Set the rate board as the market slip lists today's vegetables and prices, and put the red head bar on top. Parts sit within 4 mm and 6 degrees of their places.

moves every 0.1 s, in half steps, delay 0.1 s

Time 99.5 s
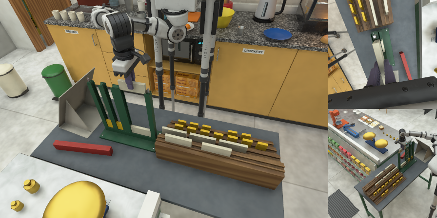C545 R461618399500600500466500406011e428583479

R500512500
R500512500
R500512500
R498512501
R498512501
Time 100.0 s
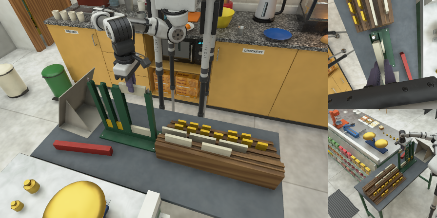C545 R461622399500600500466500406011e427584480

R500512500
R500512500
R500512500
R500510500
R500510500
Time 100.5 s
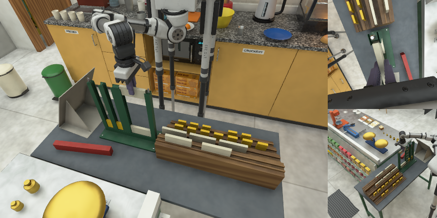C545 R461625399500600500466500406011e426586480

R500510500
R500512500
R500512500
R500512500
R500510500
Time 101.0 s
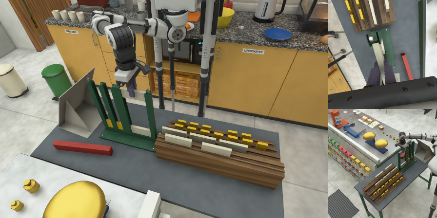C545 R461628399500600500466500406011e426587480

R500510500
R502512499
R502512499
R500510500
R500510500
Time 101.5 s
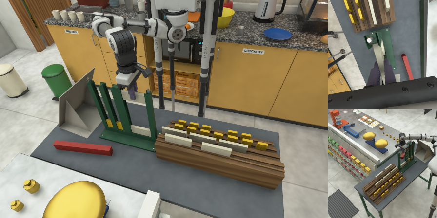C545 R461631399500600500466500406011e425589480

R500512500
R502512499
R500510500
R500506500
hold
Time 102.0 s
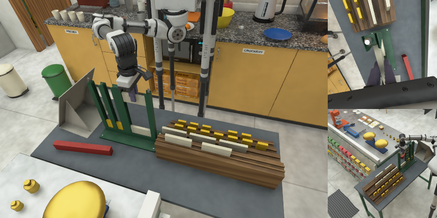C545 R461634399500600500466500406011e425590480

hold
R500500500500500500515
hold
hold
hold
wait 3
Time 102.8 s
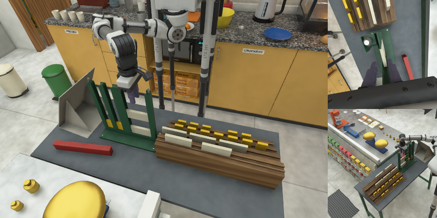C545 R461634399500600500466500406026e425590480

R500496500
R499490498
R499478498
R498466501
R498452501
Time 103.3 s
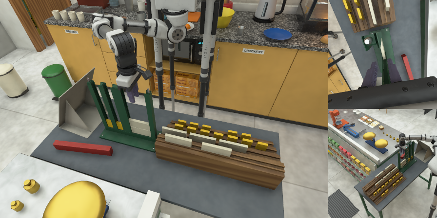C545 R461632399500600500466500406026e425589480

R501442502
R503442501
R503448501
R500462500
R500476500
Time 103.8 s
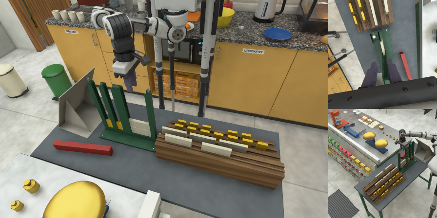C545 R462618399500600500466500406026e428583480

R500488500
hold
hold
hold
R504498499
R511496496
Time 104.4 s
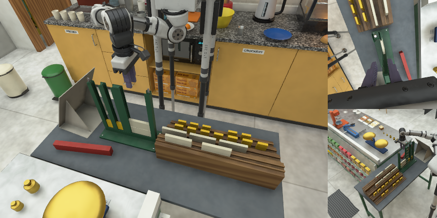C545 R462615399500600500466500406026e428581479

R521490493
R530486490
R544486485
R556488483
R571494480
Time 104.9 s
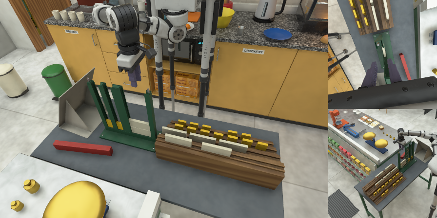C545 R468612397500600500466500406026e431579475

R585500478
R597502476
R603506474
R606514475
R604524476
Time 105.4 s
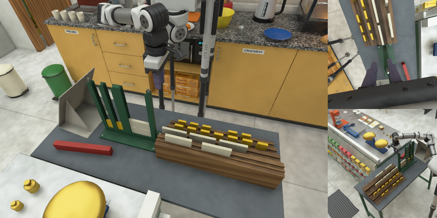C545 R491612391500600500466500406026e440575462

R600536477
R597544480
R595552481
R593556481e546538436
R593558481e550546435
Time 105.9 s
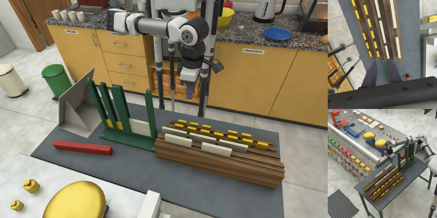C545 R518622385500600500466500406026e452576446

R594560483
R592562486
R592562486
R591560482
R590560480
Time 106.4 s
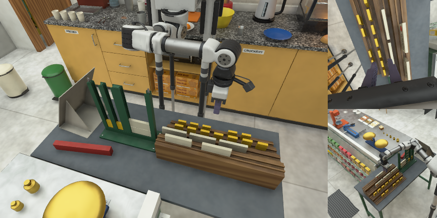C545 R542638381500600500466500406026e468586431

R587560481
R583558483
R575554483
R565554486
R553556488
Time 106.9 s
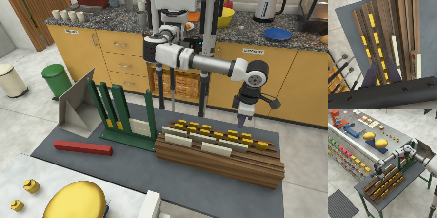C545 R565654376500600501466500406026e487594421

R541562490
R528562495
R518562498
R510554499
R504548499
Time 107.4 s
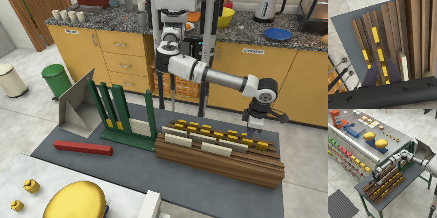C545 R575670374500600500466500406026e496603418

R502538499
R500534500
R500532500
R500532500
R502526499
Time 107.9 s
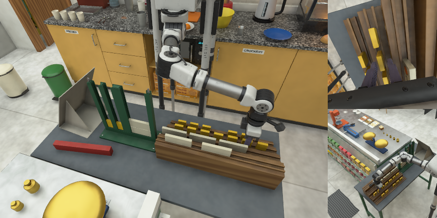C545 R575680374500600500466500406026e497608417

R500516500
R500508500
hold
hold
R500500500500500500474
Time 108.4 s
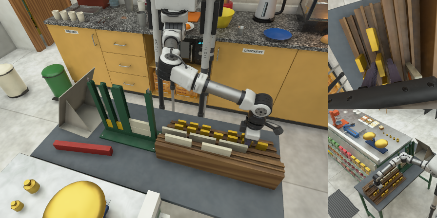C545 R575684374500600500466500406026e498610417

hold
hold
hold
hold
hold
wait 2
